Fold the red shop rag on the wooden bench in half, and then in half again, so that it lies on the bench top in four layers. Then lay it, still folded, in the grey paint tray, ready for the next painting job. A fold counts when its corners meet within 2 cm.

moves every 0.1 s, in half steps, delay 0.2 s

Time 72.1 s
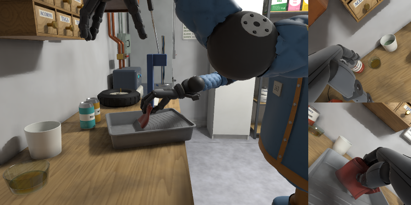C514 R497566467448585496415448490003t517554620i526572624m506575624r485570621e594536533 L478492378500600500600500493096t517513622i529394623m506393625r482393621e531499330

R541518503
R537518505
R530516503
R524514501
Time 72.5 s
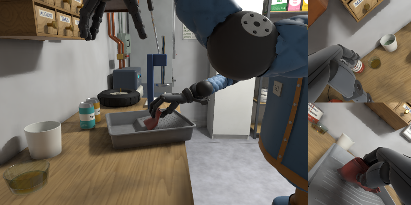C514 R506571468448586496415448490003t517554620i526572624m506575624r485570621e601536535 L478492378500600500600500493096t517513622i529394623m506393625r482393621e531499330

R516506501
R507500498
hold
hold
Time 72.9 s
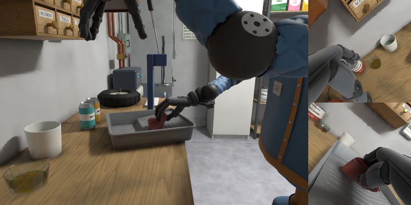C514 R510574469448586496415448490003t517554620i526572624m506575624r485570621e603536535 L478492378500600500600500493096t517513622i529394623m506393625r482393621e531499330

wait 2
R503496500t502507497m500497500
R503494500t501499500i500494500
R507494501t500483503i500496500m500495500
R514494500t500476504i500497501m500495501r500499500
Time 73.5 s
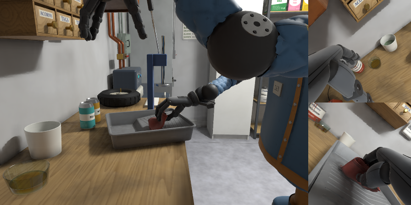C514 R510573469449586496415448490003t517554620i526572624m506575624r485570621e603535535 L478492378500600500600500493096t517513622i529394623m506393625r482393621e531499330

R521494501t500476503m500496501e507488507
R527492504t499482501e510484510
R530490503t499491500m500499500e513484510
R530488503
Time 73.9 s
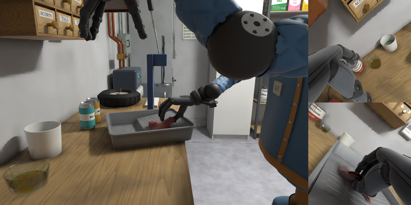C514 R515572469448586496415448490026t517526624i526569625m506569625r485569621e605533537 L478492378500600500600500493096t517513622i529394623m506393625r482393621e531499330

R526478502t500499500
R523468502
R517448502
R508426500
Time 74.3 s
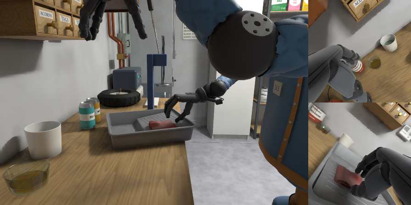C514 R519568470448586496415448490028t517525624i526569625m506569625r485569621e608528540 L478492378500600500600500493096t517513622i529394623m506393625r482393621e531499330

R494416497501500490500
R483414495504498479500
R479424491504498476500
R479440491502500477500
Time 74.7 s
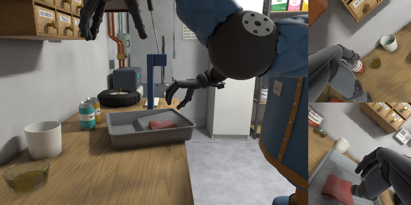C514 R517549470457590497410457488028t517524624i526569625m506569625r485569621e604521541 L478492378500600500600500493096t517513622i529394623m506393625r482393621e531499330

R487466493501500484500
R497486497
hold
hold
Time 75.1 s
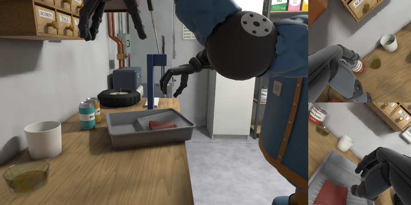C514 R515544469466594498407466488028t517524624i526569625m506569625r485569621e596520540 L478492378500600500600500493096t517513622i529394623m506393625r482393621e531499330

hold
hold
hold
hold
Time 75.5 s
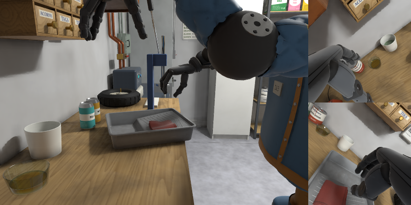C514 R515544469466594498407466488028t517524624i526569625m506569625r485569621e596520540 L478492378500600500600500493096t517513622i529394623m506393625r482393621e531499330

hold
hold
hold
hold
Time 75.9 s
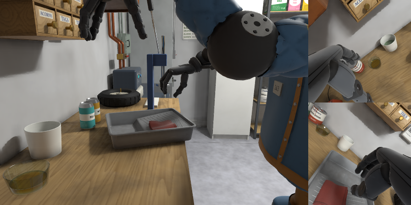C514 R515544469466594498407466488028t517524624i526569625m506569625r485569621e596520540 L478492378500600500600500493096t517513622i529394623m506393625r482393621e531499330

done
